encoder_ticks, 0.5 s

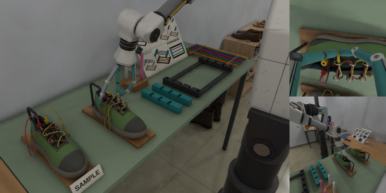R joints 92 36 -120 116 65 -59 -62, 552 -81 926, 21 7 -98, -86 50 -14, 69, tips 0 -7 200, 7 4 201, -93 53 196. Torso joints 477. Camera -10 487 1419, 51 -67 -54, -80 -61 1
3092,2458,687,3364,2783,1381,1342,69,0,-7,200,7,4,201,-93,53,196,477

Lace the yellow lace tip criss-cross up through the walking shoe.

3114,2585,725,3382,2918,1421,1299,54,0,-4,199,4,1,200,-92,53,195,477
